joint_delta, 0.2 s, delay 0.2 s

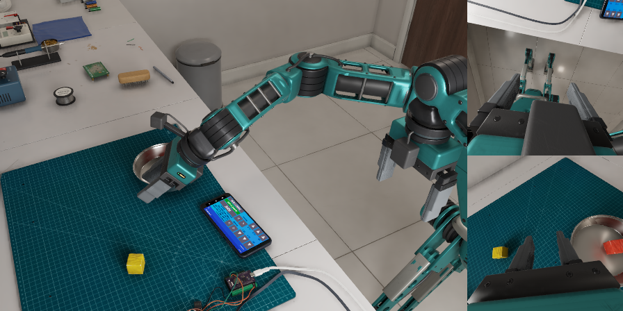R joints 96 40 -91 69 -126 70 62, 693 -354 88, 64 -34 -69, -47 -88 0, 44. L joints 114 8 -75 91 -65 107 -90, 345 -32 198, 0 0 -100, 0 -100 0, 94. Torso joints 4. Camera 837 321 726, -34 -69 -64, -89 45 -1

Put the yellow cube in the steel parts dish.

R492391504385499490492500
